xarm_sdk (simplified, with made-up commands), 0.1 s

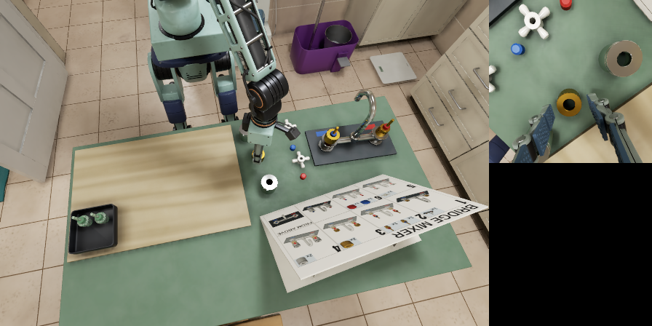R 478 165 941, 0 0 -100, 91 -41 0, 54. Base. Camera 804 48 1639, -39 8 -92, 20 98 1
arm.set_servo_cartesian([477.6, 165.5, 940.8, 179.8, -0.2, 66.1])
arm.set_gripper_position(335)
base.move(0.0, 0.0, 0.0)

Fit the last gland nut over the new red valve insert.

arm.set_servo_cartesian([477.6, 165.5, 939.8, 179.8, -0.1, 65.8])
base.move(0.0, 0.2, 0.0)
